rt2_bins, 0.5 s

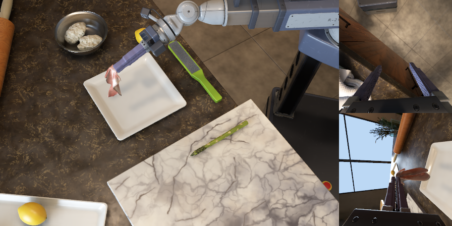R 360 -803 197, 69 -65 -32, -24 22 -95, 2. L 793 169 37, 0 0 -100, 0 100 0, 80. Camera 986 -539 1141, -48 -9 -87, -22 97 2

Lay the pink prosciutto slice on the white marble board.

0 158 155 129 128 127 126 243 128 128 128 128 128 128 0
